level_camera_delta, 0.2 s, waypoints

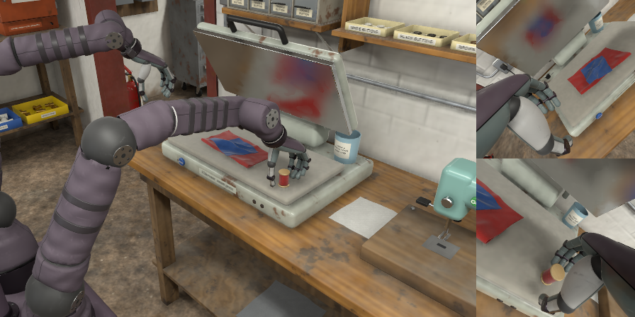R 120 623 1011, 0 100 0, 72 0 69, 56, tips 15 6 140, 21 77 140, 4 78 140, -13 78 136, -27 81 121. L -256 481 1268, 1 100 0, -84 1 -55, 56, tips 15 -6 139, 21 -77 140, 4 -77 140, -13 -78 136, -27 -81 121. Camera 1498, 0 49 87, 100 0 0

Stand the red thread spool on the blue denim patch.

R509500505499500501501t500500500i500500500m500499500r500500500l500500500 L500500500500500500501t500500500m500500500r500501500l500500500
